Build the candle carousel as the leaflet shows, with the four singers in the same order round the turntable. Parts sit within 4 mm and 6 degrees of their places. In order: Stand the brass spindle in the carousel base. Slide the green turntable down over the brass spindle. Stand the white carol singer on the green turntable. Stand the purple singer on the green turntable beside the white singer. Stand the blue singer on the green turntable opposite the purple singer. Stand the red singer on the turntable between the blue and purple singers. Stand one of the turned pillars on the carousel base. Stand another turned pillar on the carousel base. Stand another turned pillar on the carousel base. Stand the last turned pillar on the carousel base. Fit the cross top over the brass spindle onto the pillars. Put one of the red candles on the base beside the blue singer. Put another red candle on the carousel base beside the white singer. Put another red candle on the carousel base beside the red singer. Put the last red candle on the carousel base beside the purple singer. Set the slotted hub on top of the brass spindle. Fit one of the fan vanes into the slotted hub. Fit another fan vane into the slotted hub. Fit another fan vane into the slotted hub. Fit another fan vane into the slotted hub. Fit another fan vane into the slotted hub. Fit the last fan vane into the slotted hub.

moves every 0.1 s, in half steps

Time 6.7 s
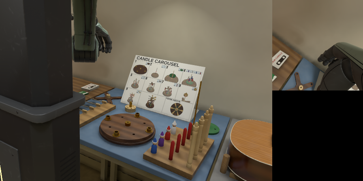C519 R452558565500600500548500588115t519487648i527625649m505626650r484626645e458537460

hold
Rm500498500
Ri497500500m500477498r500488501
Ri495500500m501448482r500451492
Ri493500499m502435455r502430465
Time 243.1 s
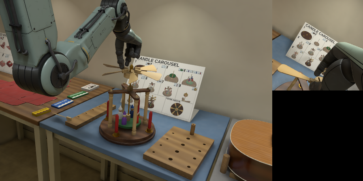C519 R494553482497599514552490585007t519537648i521574650m508551581r487549574e453536375

R474472505t500499500i499503500m500500503r500499505
R449478514i500502500m500500503
R424486523499500498500r500500502
R401500528496502498500m500500503
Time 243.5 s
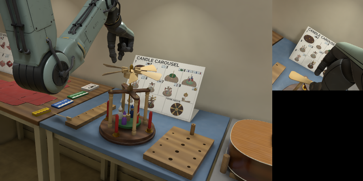C519 R483548485498599513552490585009t519536648i521576650m508552586r487548579e451536377

R389514531496502498500m500500503
R392538529496502498500
R401562523496502498500m499501502
R413580513498504497500
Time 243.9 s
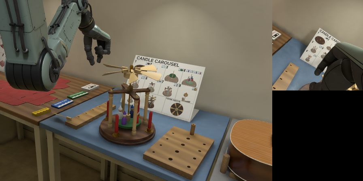C519 R460556491501599510554491584009t519536648i521577650m508552589r487548579e445536378

R426592503498506497500
R435602494497506499500
R441606493498506501500
R449610490499506498500
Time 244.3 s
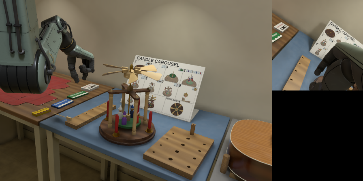C519 R445578491503600508558492581009t519536648i521577650m508552589r487548579e442537375

R453610490499506498500
R457606492498504501500
R461598494498504501500
R472584497500504500500
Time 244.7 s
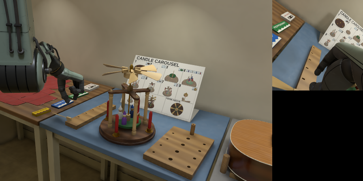C519 R435602489505600506561493579009t519536648i521577650m508552589r487548579e440537376

R480568499
R489550498500502500500
R497532499
R502516499
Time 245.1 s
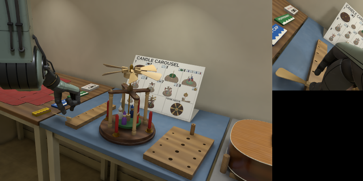C519 R432614488505600506562492578009t519536648i521577650m508552589r487548579e438536379

hold
R502500499
hold
R500502500
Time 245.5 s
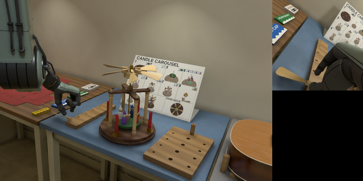C519 R432614488505600506562492578009t519536648i521577650m508552589r487548579e438536379

R501516502
R502530503
R501534502
R500526500t500501500i500498500
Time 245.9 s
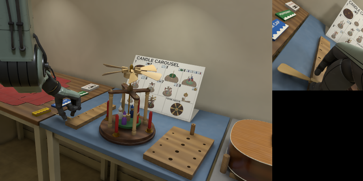C519 R433621489505600506562492578009t519536648i521577650m508552589r487548579e438535381

R500514500t500504500i500495500
R502506499
Rt500504500i500495500
Rt500504500i501495500
